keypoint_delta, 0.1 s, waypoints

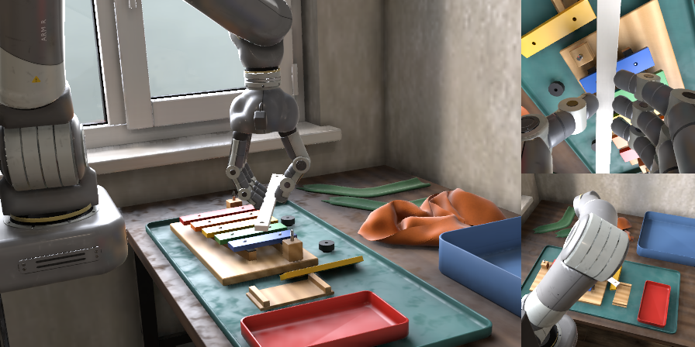R -4 310 1074, 0 100 0, -99 0 12, 14, tips 0 -23 175, 30 14 178, 0 15 178, -30 15 178. Camera 1197, -1 25 97, 100 5 0

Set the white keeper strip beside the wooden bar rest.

R510500470485500497515500503t500516494i500490496m500489496r500491497
